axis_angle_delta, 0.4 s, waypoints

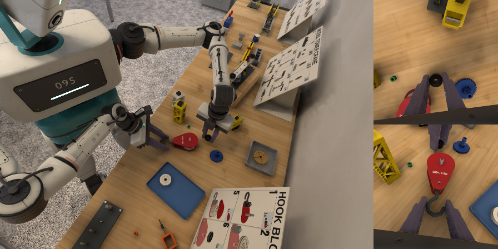R 297 207 19, 33 51 -80, 84 -54 0, 42. L 384 367 30, 0 0 -100, 95 33 0, 29. Base. Camera 617 3 725, -40 39 -83, 61 79 8

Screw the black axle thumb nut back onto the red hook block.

right position: 0.0 0.0 0.0; rotation: 0.07 0.12 -0.99 0.1; gripper: 3.4
left position: -0.5 -0.9 4.4; rotation: 0.27 0.91 -0.31 0.1; gripper: 2.5
base: 0.0 0.0 0.0
